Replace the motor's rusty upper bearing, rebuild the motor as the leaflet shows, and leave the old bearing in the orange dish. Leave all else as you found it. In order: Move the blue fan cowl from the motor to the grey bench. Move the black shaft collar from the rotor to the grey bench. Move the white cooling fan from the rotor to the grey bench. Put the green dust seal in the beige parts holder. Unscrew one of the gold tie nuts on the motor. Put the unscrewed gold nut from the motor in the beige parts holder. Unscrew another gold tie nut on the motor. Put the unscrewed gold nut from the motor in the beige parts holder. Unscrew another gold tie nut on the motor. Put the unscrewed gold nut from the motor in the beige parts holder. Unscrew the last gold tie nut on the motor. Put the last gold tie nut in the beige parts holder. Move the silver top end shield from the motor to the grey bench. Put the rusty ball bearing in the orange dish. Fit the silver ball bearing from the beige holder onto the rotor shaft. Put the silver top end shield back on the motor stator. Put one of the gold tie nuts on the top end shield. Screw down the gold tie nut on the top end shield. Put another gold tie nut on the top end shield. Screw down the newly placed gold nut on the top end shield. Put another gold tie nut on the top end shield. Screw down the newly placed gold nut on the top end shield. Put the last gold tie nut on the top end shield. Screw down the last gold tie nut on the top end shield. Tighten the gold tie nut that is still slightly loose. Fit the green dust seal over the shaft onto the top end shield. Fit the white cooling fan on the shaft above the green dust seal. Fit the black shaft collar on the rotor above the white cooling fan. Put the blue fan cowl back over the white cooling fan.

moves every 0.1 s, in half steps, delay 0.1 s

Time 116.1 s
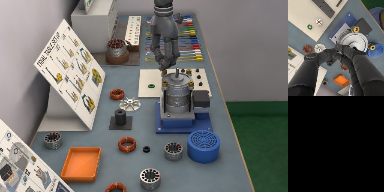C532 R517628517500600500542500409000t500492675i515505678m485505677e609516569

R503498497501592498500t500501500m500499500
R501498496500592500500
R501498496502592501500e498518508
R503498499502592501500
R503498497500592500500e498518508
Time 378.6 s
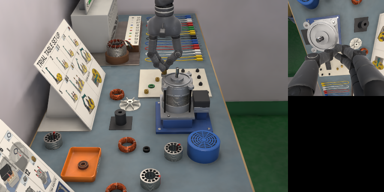C532 R518628516500600500400500504000t500494676i515505678m485505678e609517570

R500496500500408500500
R501498498500410500500e502488494
R501498498500408500500m500499500
R501496498500406500500i500499500e502486492
R501498498500406500500
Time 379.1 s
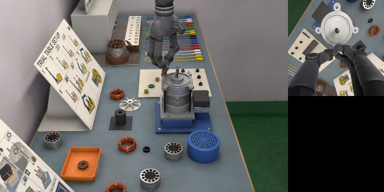C532 R517628517500600500434500425000t500493676i515506678m485506678e609512567

R501498498500408500500e500486494
R499498497500414500500e500498500
R499496497499414502500m500500499
R501498498500408500500
R499496496500404500500e497486491
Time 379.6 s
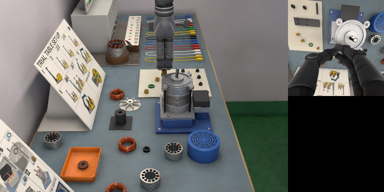C532 R517628517500600500515500401000t500493676i515506678m485506678e609510566

R499498496500404500500m500499500
R499496496500404500500e499482489
R501496496500404500500
R501498496500406500500e500482487
R501498496500406500500
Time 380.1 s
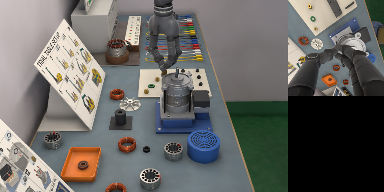C532 R517629517500600500588500452000t500493676i515506678m485506678e609504562

R499496496500404500500e498482487
R501498496500404500500
R502498494498404499500e500482487
R502496494497404501500
R501496496499406502500e500480485
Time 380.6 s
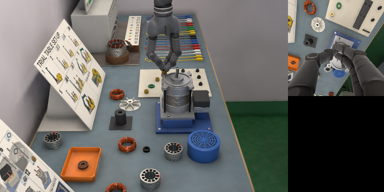C532 R517628516500600500591500542000t500493676i515506678m485506678e609498558

R503498497500406500500
R504496495500404500500e497478482
R503498497500404500500
R503496497500404500500e500480481
R503496497497404501500
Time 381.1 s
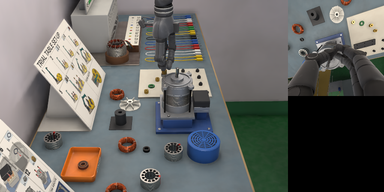C532 R517628516500600500521500598000t500493676i515506678m485506678e608491552

R503496497498404499500e500480481
R503496499500404500500
R501502496499430502500
R503512497500472500500e494514511
R501514498500502500500e491534527
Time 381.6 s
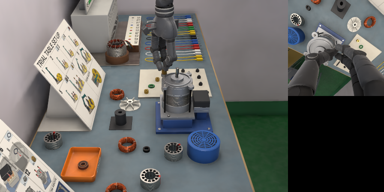C532 R517630516500600500454500589000t500493676i515506678m485506678e608488548

R500510500500518500500e495536530
R500510500500544500500t500501500i500498499m500498499
R498510499502574501500t500503499i500497498m500497498
R498510499503592499500
R500510500503598499500t500504499i500497499m500496499e493532521
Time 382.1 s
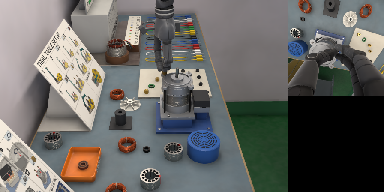C532 R517630516500600500503500600000t500494675i515506677m485506677e608495555

R500510500502598501500t500505498i500496498m500495498e496530520
R499508502502598501500e495530522
R501508503503598499500t500504499m500496498e493532521
R501508503503598499500t500505498i500496498m500496498e494532519
R504508501503598499500e496530520
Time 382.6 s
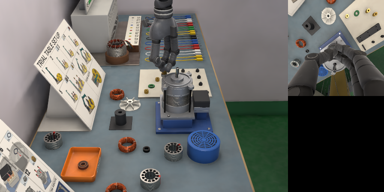C532 R516630516500600500581500558000t500494675i515505677m485505677e608501560

R504508501501598498500i500495498m500495498e496530520
R504508501501596498500t500505498e496530518
R504508501503596499500e494530517
R506508502503598499500e495528515
R506508500501598498500e495528515
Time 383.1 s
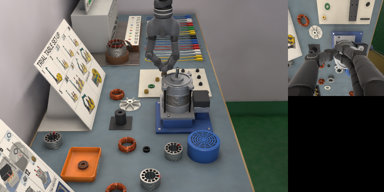C532 R516630517499600500596501471000t500494675i515505677m485505677e608507564

R506508500501598498500e495530515
R504508499501596498500e495530515
R507508498501596498500e495530515
R505508497501596498500e496528513
R505508497501598498500e496528513
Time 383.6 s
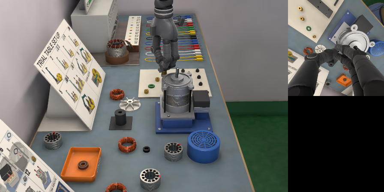C532 R517630517499600500535500406000t500494674i515505677m485505677e609513567

R506508496501598498500e496528513
R506508496501598498500e496528513
R504508495500596500500e498528514
R504508495500596500500e498526512
R502508494500598500500e496528511
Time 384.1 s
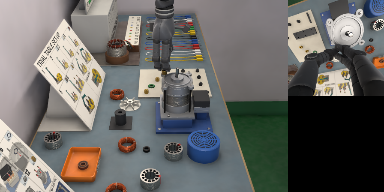C532 R517630517499600500447500415000t500494674i515505677m485505677e608517570

R502508494500598500500e496528511
R502508494500598500500e496526511
R500508494500598500500e496526511
R500508494500598500500e497524510
R499508496500598500500e499526510
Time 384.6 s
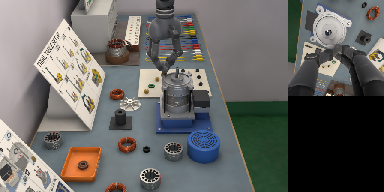C532 R518630517500600501400500491000t500494675i515505677m485505677e607522571

R499508496499598502500e500528513
R497508495499596502500e500526513
R499508497500564500500
R499508497500524500500
hold
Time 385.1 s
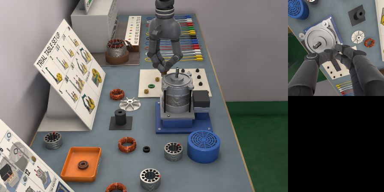C532 R518630516501600500415501553000t500494675i515505677m485505677e607525573

hold
hold
Rt500503499i500499499m500499499e502500501
Rt500494501i500506500m500506500
Rt500488502i500512501m500512501e501496498
Rt500486502i500513501m500513501
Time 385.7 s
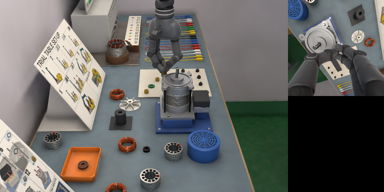C532 R518630516500600500415501553000t500493674i515507677m485507677e607523572

Rt500485503i500509501m500509501
R503502497t500488502
Rt500496501
Rt500500501
R501492496t500503500
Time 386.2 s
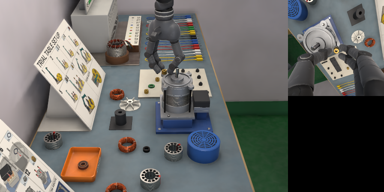C532 R518632516500600500415500553019t500476677i515518678m485518678e607523572

R501486498
R501474498
R501462498t500501500
R503460518502476501500
R505466544502446501500e529482507
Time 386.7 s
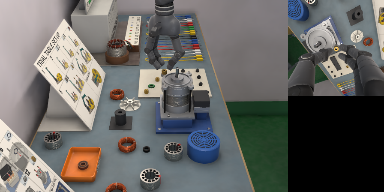C532 R517625517500600500414500551017t500479677i515518678m485518678e610520572

R507484557500430500500e536490514
R506500561500422500500e531500514
R506514561500420500500e527506515
R505524556500420500500e522510516
R504532552499418502500e520516517
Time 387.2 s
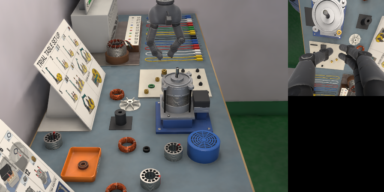C532 R519625534499600499401499483016t500480677i515518678m485518678e618519575

R504540552499416502500e518518516
R507544551501416503500e514520515
R507546551501418503500e511516512
R505546550499418502500
R506544548499418502500
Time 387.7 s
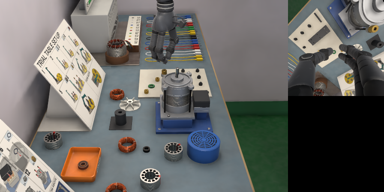C532 R520637549499600498443498418016t500480677i515518678m485519678e622523579

R505544550499416502500e502516507
R505544550500416500500e497510503
R505544550501418503500e495512503
R506546548499418502500e493512502
R505544550500418500500e488508498
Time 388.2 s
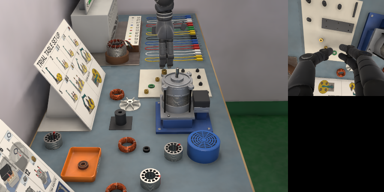C532 R521651564501600497520497402016t500480677i515518678m485519678e622526580

R505542550502418501500e484508497
R504540545499424502500e487518502
R505532537499436502500e496534511
R506524527502452501500e501546517
R503514516502468501500e500542515
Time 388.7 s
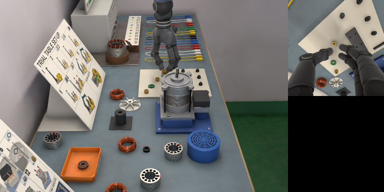C532 R522663576503600497578496438016t500480677i515518678m485519678e620531581

R502506507500482500500e498526508
hold
R501496498
R501496498502500501500
hold
